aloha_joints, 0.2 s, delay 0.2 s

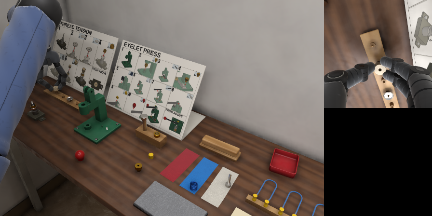R joints 122 -22 -116 70 -67 42 -160, 690 378 53, -2 -7 -100, 95 -31 1, 12, tips 0 -17 176, 15 13 177, -15 21 178. Torso joints 456. Base. Camera 103 -750 763, 63 51 -58, 63 -78 0
[2.133, -0.391, -2.031, 1.222, -1.178, 0.732, -2.794, 0.08, 0.000, -0.017, 0.176, 0.015, 0.013, 0.177, -0.015, 0.021, 0.178, 0.456, 0.000, 0.000, 0.000]

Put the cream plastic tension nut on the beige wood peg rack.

[2.135, -0.384, -2.025, 1.235, -1.177, 0.725, -2.787, 0.00, 0.000, -0.009, 0.173, 0.015, 0.008, 0.175, -0.015, 0.012, 0.175, 0.456, 0.000, 0.000, 0.000]
